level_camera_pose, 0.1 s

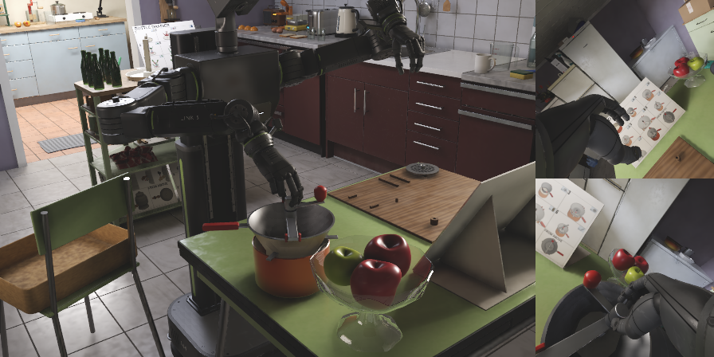R 27 473 1082, 18 98 5, 55 -6 -83, 22, tips 13 22 104, 20 57 105, 4 56 105, -9 36 47, -18 35 43. L 345 272 1413, 10 97 -24, -39 26 88, 42, tips 12 -12 104, 20 -66 105, 5 -67 105, -8 -34 55, -18 -33 50. Camera 671, -2 37 93, 100 4 0
R507618520518598505555494417022t500500500i500500500m500500500r500500500l500500500 L586568603510597476461526588042t500500500i500500500m500500500r500500500l500500500

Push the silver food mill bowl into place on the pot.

R507618521518598505555494417045t500486500i500513500m501514500r500499503l500498504 Lr500500499
